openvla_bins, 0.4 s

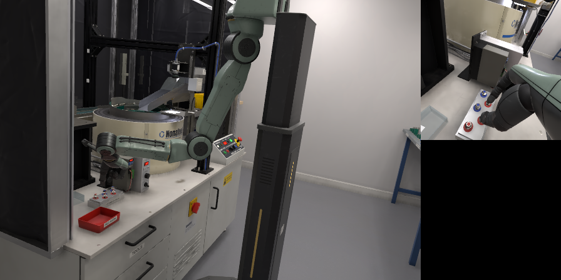R -440 172 1381, -41 84 36, 39 -19 90, 11, tips 20 35 149, 21 78 150, 8 52 89, -13 49 80. Base. Camera 638, 10 -97 -23

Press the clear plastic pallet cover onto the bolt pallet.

129 120 126 128 128 128 25 128 128 128 128 128 128 128 128 128 128 128 128 128 128 128
